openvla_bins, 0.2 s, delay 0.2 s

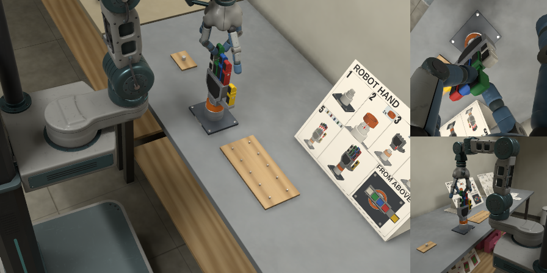R 42 -249 1502, -6 67 74, 87 -32 37, 14, tips 0 -15 156, 97 0 156, 0 17 156, -98 0 156. Base. Camera 2044, 9 -67 -73

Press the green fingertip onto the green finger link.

128 128 128 128 128 128 0 128 128 128 128 128 128 128 128 128 128 128 128 128 128 128
